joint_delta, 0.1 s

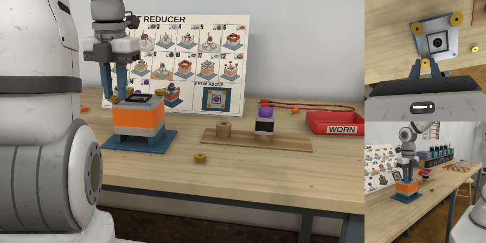R joints -12 8 120 0 52 -160, 460 87 124, 1 0 -100, -12 -99 0, 23. Torso joints 405. Base. Camera -222 -220 334, 91 21 -35, 22 -97 -1

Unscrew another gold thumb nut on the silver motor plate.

R500501501500498490495
